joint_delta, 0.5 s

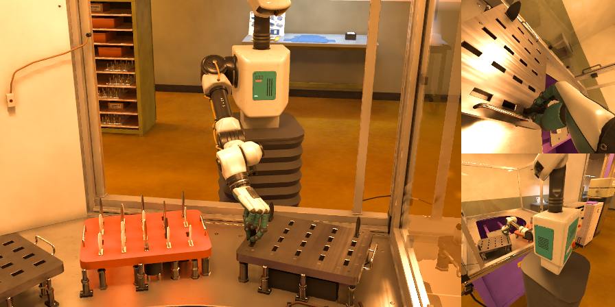R joints 48 -6 62 11 -71 -49, 689 -135 122, 24 -18 -96, 69 72 4, 2, tips 15 37 124, 24 53 126, 6 55 125, -10 42 56, -22 42 51. Torso joints 460. Base. Camera 2047 -349 879, -93 10 -35, 11 99 0

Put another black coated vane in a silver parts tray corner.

R507499500498493503511t500492500i501509500m500508500r500500500l501499501 B500500500
